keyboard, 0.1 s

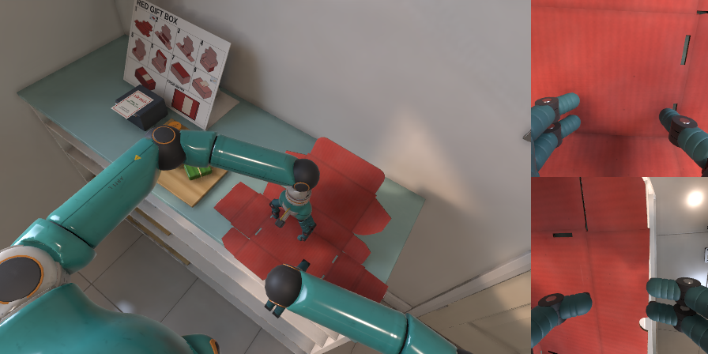R 113 790 214, 18 95 25, -59 31 -75, 45, tips 0 -32 129, 12 30 130, -12 30 131. L 120 793 386, 0 100 -2, -79 1 62, 75, tips 0 47 145, 12 -45 147, -12 -45 147. Base. Camera 1645, 5 82 56, 100 -7 0

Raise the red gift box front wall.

R> f1
